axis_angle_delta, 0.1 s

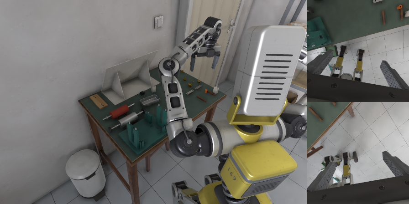R 400 -332 297, 0 0 -100, 0 -100 0, 110. L 434 -14 360, 0 0 -100, 0 -100 0, 110. Base. Camera -290 422 805, 74 -18 -65, -22 -97 2

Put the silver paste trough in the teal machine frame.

right position: 0.0 0.1 0.0; rotation: -0.99 -0.16 0.01 0.1
left position: -0.1 0.2 0.1; rotation: -0.69 -0.72 0.08 0.2
base: 0.2 0.0 -0.3
